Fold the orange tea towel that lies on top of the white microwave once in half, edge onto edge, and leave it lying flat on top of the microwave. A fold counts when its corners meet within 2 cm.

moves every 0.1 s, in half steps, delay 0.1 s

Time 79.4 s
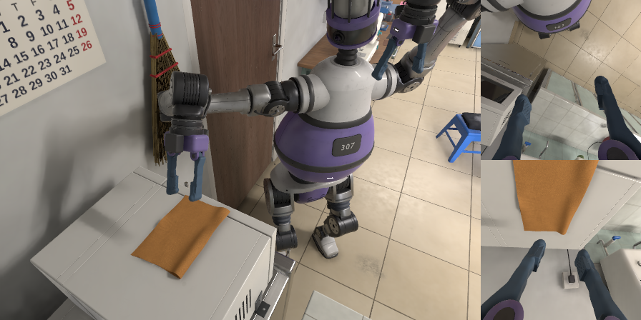C544 R465625348490582444585478452049e446628438 L594597418500600500597500525100e654565466

hold
hold
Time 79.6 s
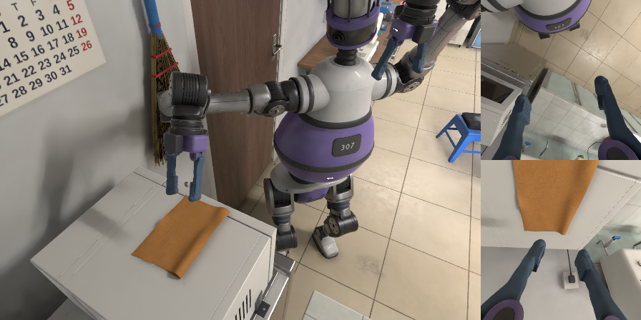C544 R465625348490582444585478452049e446628438 L595597418500600500597500525100e654565466

hold
hold
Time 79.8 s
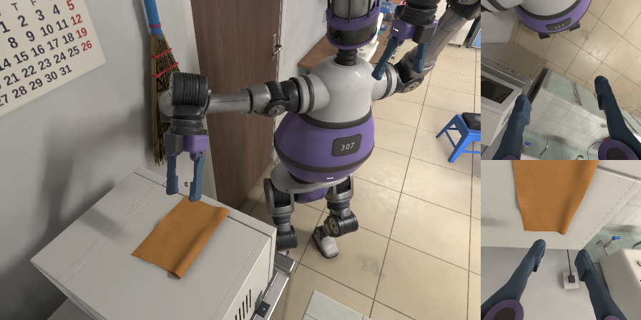C544 R465625348490582444585478452049e446628438 L595597418500600500597500525100e654565466

hold
hold
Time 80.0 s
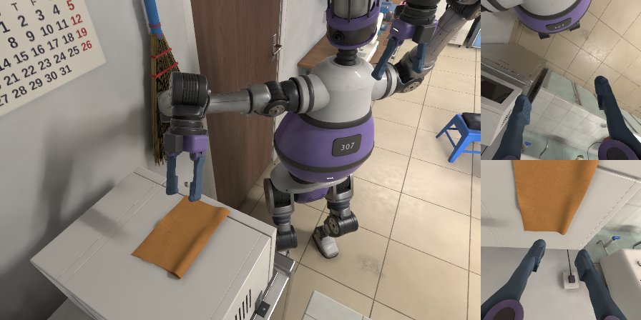C544 R465625348490582444585478452049e446628438 L595597418500600500597500525100e654565466

hold
hold
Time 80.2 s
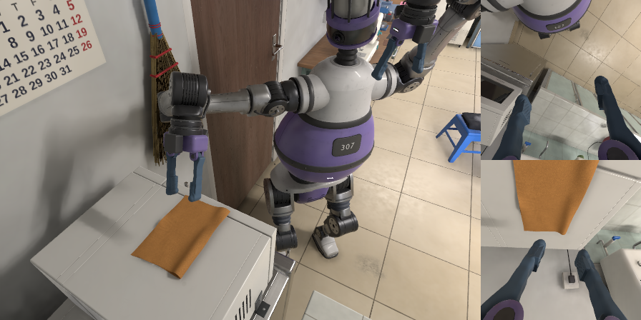C544 R465625348490582444585478452049e446628438 L595597418500600500597500525100e654565466

done
